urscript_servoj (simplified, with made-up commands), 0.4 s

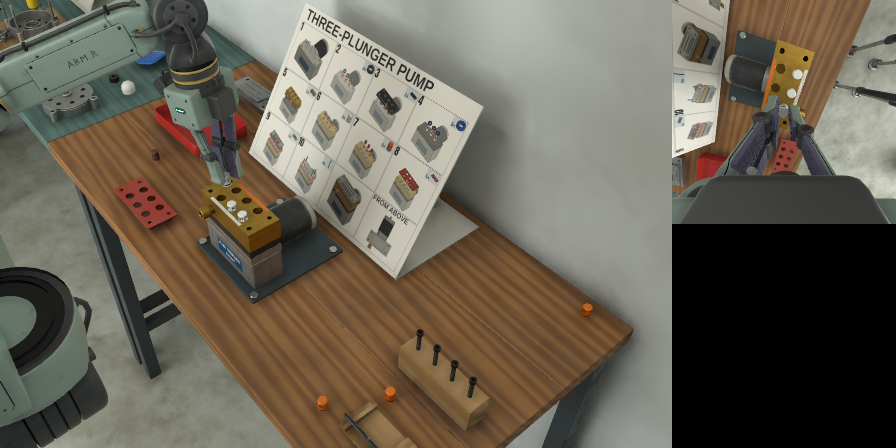R joints -97 101 69 108 -114 -101 53, 568 261 183, 5 -13 -99, -94 -35 0, 12. Torso joints 618. Base. Camera 258 -492 826, 41 60 -69, 82 -57 -1
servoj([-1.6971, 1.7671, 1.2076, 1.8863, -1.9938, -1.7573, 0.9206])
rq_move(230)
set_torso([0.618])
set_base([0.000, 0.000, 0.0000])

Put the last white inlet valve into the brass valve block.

servoj([-1.7209, 1.7307, 1.2332, 1.9092, -1.9555, -1.7496, 0.9459])
rq_move(239)
set_base([0.000, 0.000, 0.0005])
